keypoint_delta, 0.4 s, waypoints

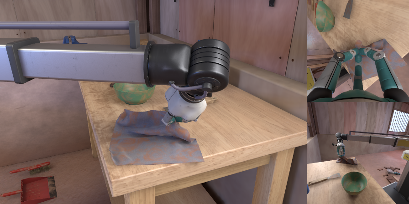R 47 294 591, -18 71 68, 18 70 -69, 2, tips 0 -6 148, 8 6 147, -8 7 147. Camera 378, -1 39 92, 100 3 0

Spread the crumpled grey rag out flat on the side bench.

R511509498506520481506511484t500509495i492494495m509493494
